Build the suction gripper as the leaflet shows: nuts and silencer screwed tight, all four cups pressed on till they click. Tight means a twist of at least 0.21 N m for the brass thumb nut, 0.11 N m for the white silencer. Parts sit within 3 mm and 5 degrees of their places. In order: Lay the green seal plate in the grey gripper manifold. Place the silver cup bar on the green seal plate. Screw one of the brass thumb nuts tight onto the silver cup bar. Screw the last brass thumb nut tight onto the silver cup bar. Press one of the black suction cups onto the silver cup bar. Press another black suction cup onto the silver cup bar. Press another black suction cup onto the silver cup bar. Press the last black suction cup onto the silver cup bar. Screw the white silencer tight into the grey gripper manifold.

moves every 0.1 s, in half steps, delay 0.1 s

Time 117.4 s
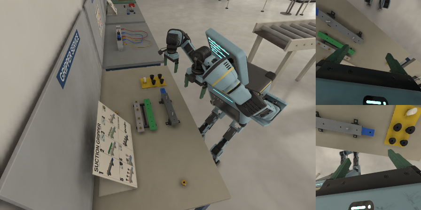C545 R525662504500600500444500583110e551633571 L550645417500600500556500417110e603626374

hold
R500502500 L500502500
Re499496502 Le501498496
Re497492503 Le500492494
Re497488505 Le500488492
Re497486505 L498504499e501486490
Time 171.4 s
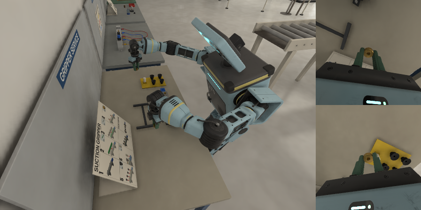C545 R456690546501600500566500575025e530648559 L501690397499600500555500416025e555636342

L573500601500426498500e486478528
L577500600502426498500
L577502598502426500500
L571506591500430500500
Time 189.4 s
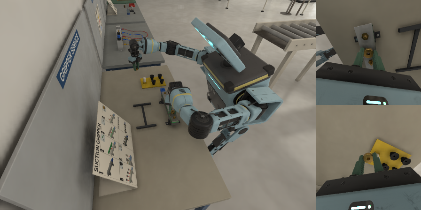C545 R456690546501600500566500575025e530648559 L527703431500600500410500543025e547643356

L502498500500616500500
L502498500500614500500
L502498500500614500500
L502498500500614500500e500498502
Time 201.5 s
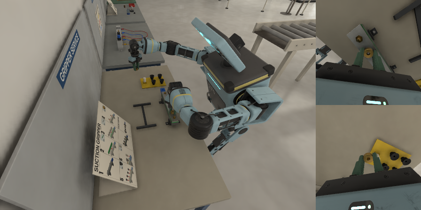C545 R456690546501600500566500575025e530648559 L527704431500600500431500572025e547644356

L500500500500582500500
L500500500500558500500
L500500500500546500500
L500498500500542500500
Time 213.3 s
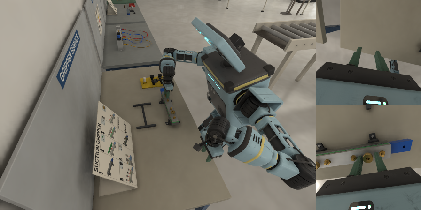C545 R518703473500600499455500589035e525657550 L557680339500600500477500597040e624644305

R500500500502390500465
R500500500500428500500
R500500500500472500500
hold
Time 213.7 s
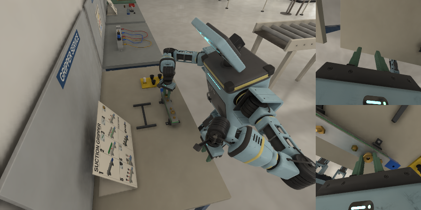C545 R518703473500600500416500554025e525657550 L557680339500600500477500597040e624643305

hold
hold
R500500502500548500500e500494500
R500500502500594500500
R500500502500612500500
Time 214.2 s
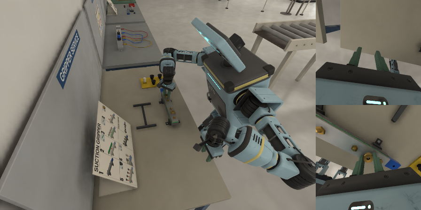C545 R518703473500600500430500572025e525657550 L557680338500600500477500597040e624643305

R500500502500614500500
R500500502500616500500
R498500502500618500500e500500502
R497500503500616500500
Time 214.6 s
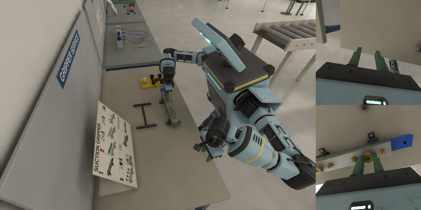C545 R518703473500600500517500599025e525658549 L557680338500600500477500597040e624644305

R499500504500616500500
R499500504500616500500
R499500504500616500500
R499500504500614500500e502500502
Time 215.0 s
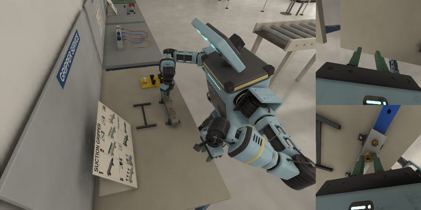C545 R518703473500600500585500553025e525659549 L557680338500600500477500597040e624644305

R499500506500616500500
R499500506500616500500
R499500506500616500500
R501500506500618500500
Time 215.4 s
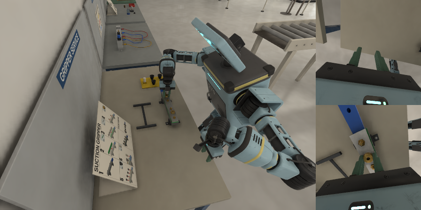C545 R518703473500600500598500482025e525660549 L557680338500600500477500597040e624644305

R501500506500616500500e502500502
R501500506500616500500
R501500504500616500500
R501500504500616500500
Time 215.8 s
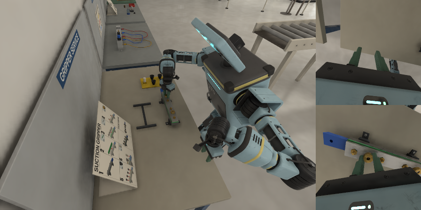C545 R518703473500600499551500414025e526661549 L557680338500600500477500597040e624644305

R501500504500616500500
R501500504500616498500
R501500504500616498500e502500500
R502500502500616500500
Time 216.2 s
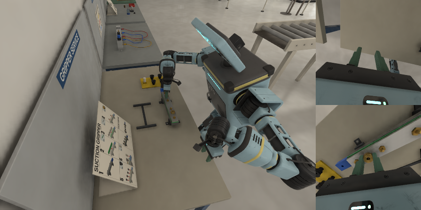C545 R518703473500600500459500409025e526662549 L557680338500600500477500597040e624643305

R502500502500614500500
R502500502500614500500
R502500502500608500500
R502500502500570500500
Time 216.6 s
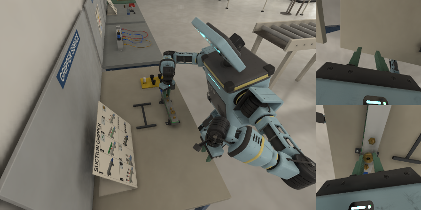C545 R518703473500600500405500468025e526664548 L557680338500600500477500597040e624643305

R500500502500526500514
R500500502500504500510
hold
hold
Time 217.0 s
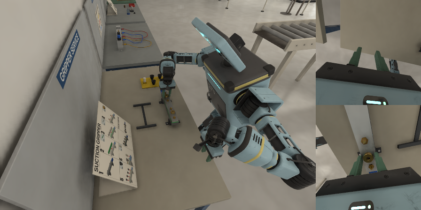C545 R518703473500600500402500479035e526664549 L557680339500600500477500597040e624643305

R500500498500490500500
R500500498500452500500e498490502
R500500500500412500500
R500498500500390500500
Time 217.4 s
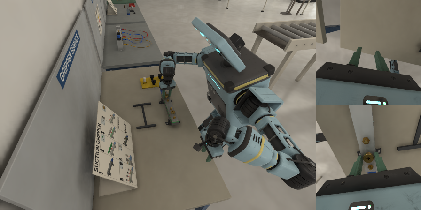C545 R518703473500600500415500448035e526663549 L557680339500600500477500597040e624643305

R500498500500386500500
R500500500500384500500
R500502500500386500500
R500500500500388500500
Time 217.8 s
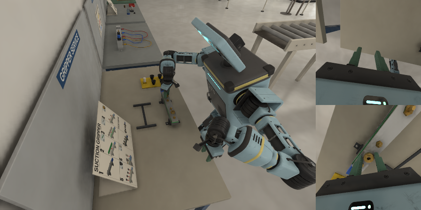C545 R518703473500600500472500404035e526662549 L557680339500600500477500597040e624643305

R500500500500386500500e500488502
R500500500500386500500
R500500500500386500500
R500500500500386500500
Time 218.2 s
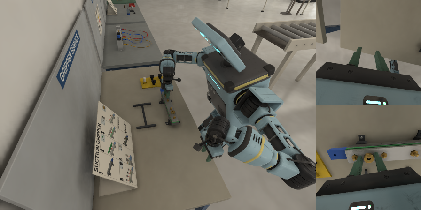C545 R518703473500600500553500415035e526660549 L557680339500600500477500597040e624643305

R500500500500386500500
R500500500500386500500
R500500500500386500500
R500500500500386500500e498490500
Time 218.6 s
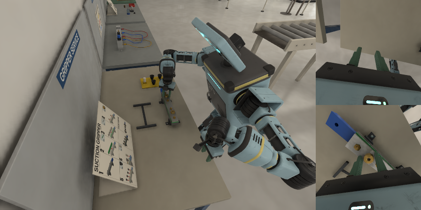C545 R518703473500600500600500494035e526660549 L557680339500600500477500597040e624643305

R500500500500386500500
R500498500500386500500
R500500500500386500500
R500500500500386500500
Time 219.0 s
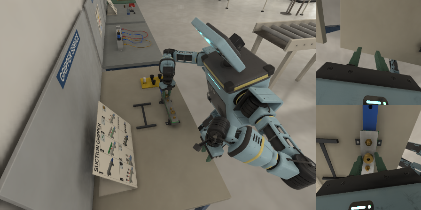C545 R518703473500600500570500571035e525659549 L557680339500600500477500597040e624643305

R500500500500386500500
R500500500500384500500e500490502
R500500500500384500500
R500500500500386500500
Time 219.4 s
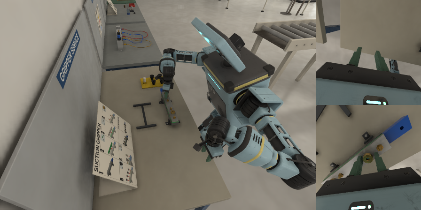C545 R518703473500600500504500600035e525657550 L557680339500600500477500597040e624643305

R500500500500386500500
R500500500500388500500
R500500500500396500465
R500500500500434500500
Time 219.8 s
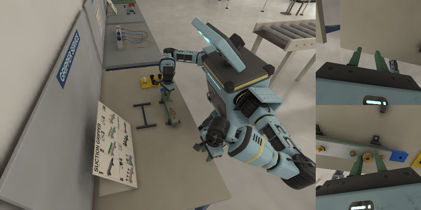C545 R518703473500600500423500563032e525657550 L557680339500600500477500597040e624643305

R500500500500474500500
hold
hold
hold
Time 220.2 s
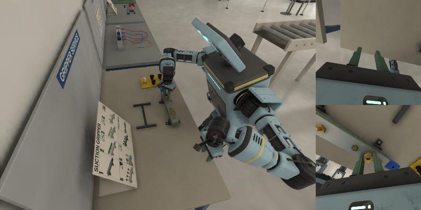C545 R518703473500600499416500554025e525657550 L557680338500600500477500597040e624643305

R500500502502548500500e498494500
R500500502502594500500
R500500502500614500500
R500500502500616500500
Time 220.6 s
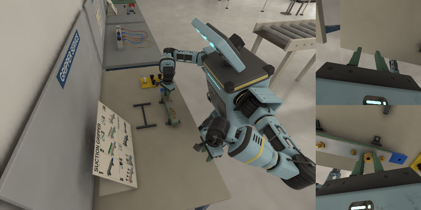C545 R518703473500600499455500589025e525657550 L557680338500600500477500597040e624644305

R500500502502618500500
R498500502500618500500e500498500
R497500503500616500500
R499500504500616498500
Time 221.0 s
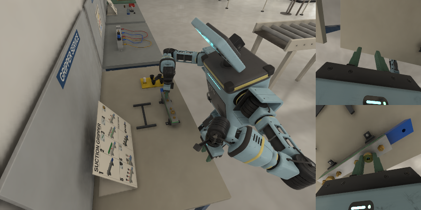C545 R518703473500600500547500588025e525658549 L558680338500600500477500597040e624644305

R499500504500616500500
R499500504500616500500
R499500504500618500500
R499500504500616500500e502500502
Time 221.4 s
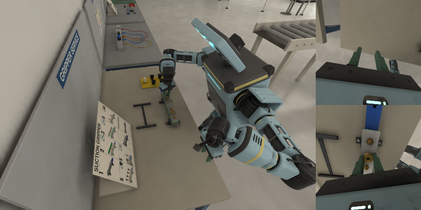C545 R518703473500600500594500533025e525659549 L557680338500600500477500597040e624644305

R499500504500616498500
R501500504500616498500
R501500504500616500500
R501500504500616500500
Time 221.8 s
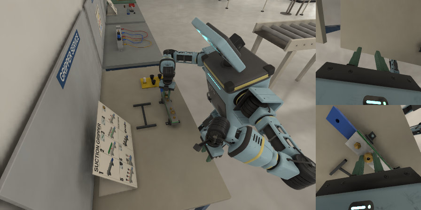C545 R518703473500600500587500451025e526660549 L557680338500600500477500597040e624643305

R501500504500616498500e502500502
R501500504500616498500
R501500504500616500500
R501500504500616500500
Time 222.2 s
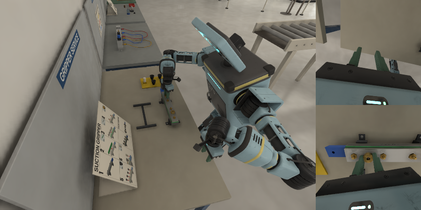C545 R518703473500600500511500401025e526661549 L557680338500600500477500597040e624643305

R502500502500616500500
R502500502500616500500e500502502
R502500502498616500500
R502500502498616500500
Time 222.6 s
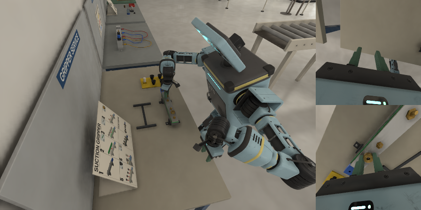C545 R518703473500600500433500426025e526662549 L557680338500600500477500597040e624644305

R502500502500616500500
R502500502500608500500
R502500502500568500500
R502500502500526500515
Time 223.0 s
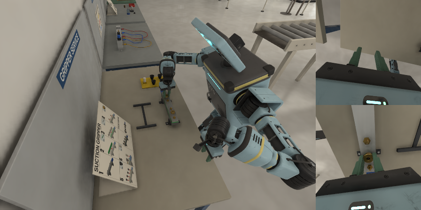C545 R518703473500600500402500478027e526664548 L557680338500600500477500597040e624644305

R502500502500506500510
R500500500
hold
R500500500500492500500
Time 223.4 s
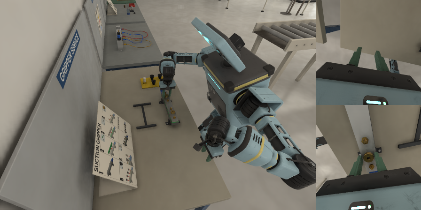C545 R518703473500600500402500479035e526664548 L557680339500600500477500597040e624644305

R500500500500452500500
R500500500500410500500e500488502
R500500500500390500500
R500500500500386500500
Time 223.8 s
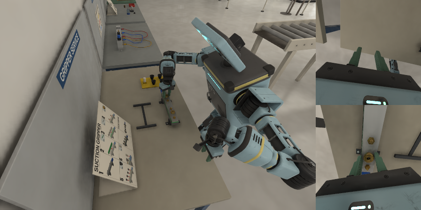C545 R518703473500600500435500424035e526662549 L557680339500600500477500597040e624643305

R500500500500386500500
R500500500500384500500
R500500500500384500500
R500500500500386500500e498490502
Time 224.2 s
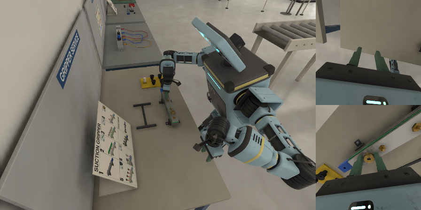C545 R518703473500600500514500401035e526662549 L557680339500600500477500597040e624643305

R500500500500386500500
R500500500500386500500
R500500500500386500500
R500500500500386500500
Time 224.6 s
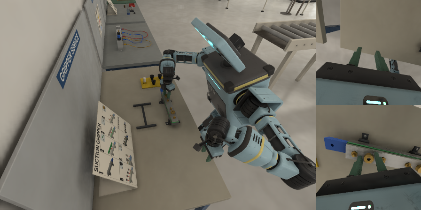C545 R518704473500600500577500436035e525660549 L557680339500600500477500597040e624644305

R500500500500386500500
R500500500500386500500e500490502
R500500500500384500500
R500498500500386500500
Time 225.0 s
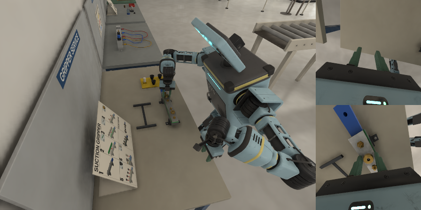C545 R518703473500600500597500526035e525659549 L557680339500600500477500597040e624644305

R500500500500386500500
R498500500500386500500
R500500500500386500500
R500500500500386500500e500490500
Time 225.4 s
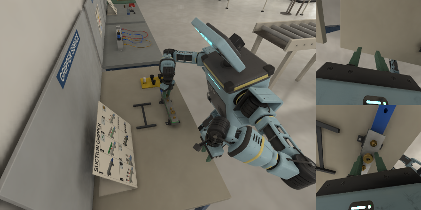C545 R518703473500600500545500589035e526659550 L557680339500600500477500597040e624644305

R500500500500386500500
R498500500500386500500
R500502500500386500500
R500500500500386500500
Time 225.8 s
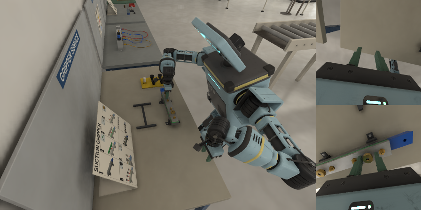C545 R518704473500600499473500596035e526658550 L557680339500600500477500597040e624643305

R500498500502388500500
R500498500502394500465e498490500
R500500500500432500500
R500500500500474500500
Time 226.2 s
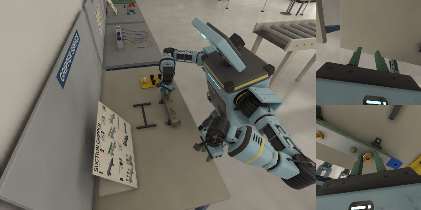C545 R518703473500600500417500556026e525656550 L557680338500600500477500597040e624643305

hold
hold
hold
R500500502500548500500
R500500502500596500500
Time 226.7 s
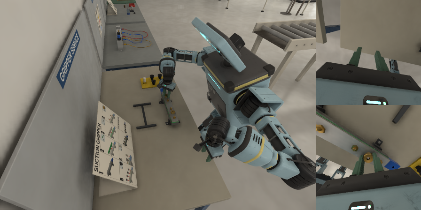C545 R518703473500600500418500557025e525657550 L557680338500600500477500597040e624643305

R498500502500614500500
R498500502500616500500
R498500502500618500500e500500502
R498500502500616500500
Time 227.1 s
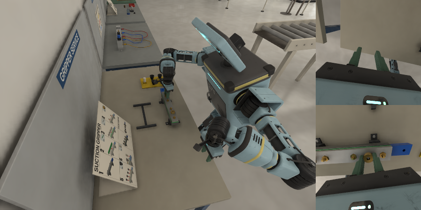C545 R518703473500600500496500600025e525658549 L558680338500600500477500597040e624643305

R499500504500616500500
R499500504500618500500
R499500504500618500500
R499502504500618500500e502500502
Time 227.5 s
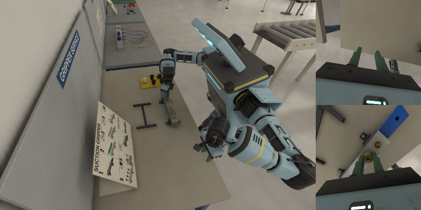C545 R518703473500600500564500577025e525659549 L557680338500600500477500597040e624644305

R499502504500618500500
R499502504500616500500
R499502504500616500500
R499502504500616500500
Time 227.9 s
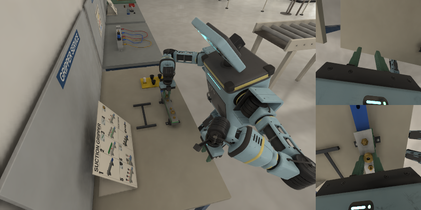C545 R518703473500600500600500492025e525660549 L557680338500600500477500597040e624643305

R499500504500616500500e501502504
R501500504500618500500
R501500504500618500500
R501500504500616500500
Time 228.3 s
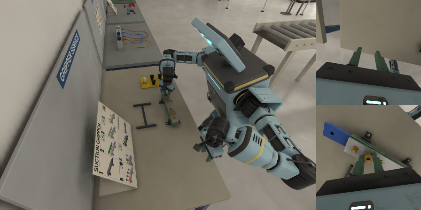C545 R518704473500600500568500427025e525661549 L557680338500600500477500597040e624644305

R501500504500616500500
R501500504500616500500e502502502
R501500504500616500500
R501500504500616500500
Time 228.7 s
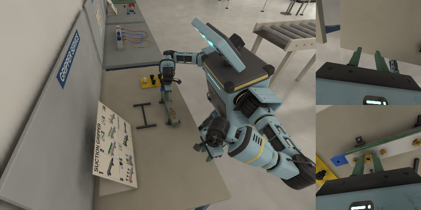C545 R518704473500600500479500402025e526662549 L557680338500600500477500597040e624644305

R502500502500616500500
R502500502500618500500
R502502502500616500500e502502502
R502502502500608500500
